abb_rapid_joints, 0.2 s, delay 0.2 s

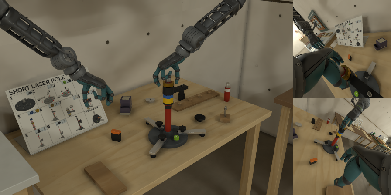R joints -46 78 -36 126 -29 -11 47, 105 -249 264, 0 -1 -100, 48 88 0, 66, tips 15 6 124, 24 87 125, 7 87 125, -10 41 66. L joints 60 42 -122 119 67 -31 -43, 165 69 283, -1 1 -100, 51 86 1, 65, tips 15 -7 125, 23 -86 126, 6 -86 126, -10 -40 66. Torso joints 634. Base. Camera 1100 -794 805, -71 56 -42, 63 77 -2
T_ROB_R: MoveAbsJ [-45.8,77.9,-36.3,125.9,-28.7,-11.1,47.4], vmax, fine, tool0;
T_ROB_R: g_MoveTo 66.4;
T_ROB_R: Set_thumb [15.2,5.9,124.3];
T_ROB_R: Set_index [23.8,87.2,125.2];
T_ROB_R: Set_middle [6.8,87.4,125.0];
T_ROB_R: Set_ring [-10.0,40.6,65.9];
T_ROB_L: MoveAbsJ [59.8,42.3,-122.3,119.4,66.8,-30.9,-43.3], vmax, fine, tool0;
T_ROB_L: g_MoveTo 64.6;
T_ROB_L: Set_thumb [15.2,-6.8,124.5];
T_ROB_L: Set_index [23.3,-86.4,125.6];
T_ROB_L: Set_middle [6.4,-86.4,125.6];
T_ROB_L: Set_ring [-9.9,-40.1,65.9];
Set_torso [634.2];
Set_base [0.0,0.0,0.0];

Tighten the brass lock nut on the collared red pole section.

T_ROB_R: MoveAbsJ [-45.7,77.8,-36.4,125.9,-28.7,-11.2,47.4], vmax, fine, tool0;
T_ROB_R: g_MoveTo 66.5;
T_ROB_R: Set_thumb [15.2,5.5,124.3];
T_ROB_R: Set_index [23.8,87.8,125.0];
T_ROB_R: Set_middle [6.8,87.9,125.0];
T_ROB_R: Set_ring [-10.0,40.6,66.0];
T_ROB_L: MoveAbsJ [30.1,54.2,-99.3,126.2,19.2,-34.5,7.5], vmax, fine, tool0;
T_ROB_L: g_MoveTo 64.9;
T_ROB_L: Set_thumb [15.3,-6.5,124.6];
T_ROB_L: Set_index [23.2,-86.3,125.6];
T_ROB_L: Set_middle [6.3,-86.6,125.6];
T_ROB_L: Set_ring [-10.1,-40.7,65.4];
Set_base [0.2,-0.1,0.0];
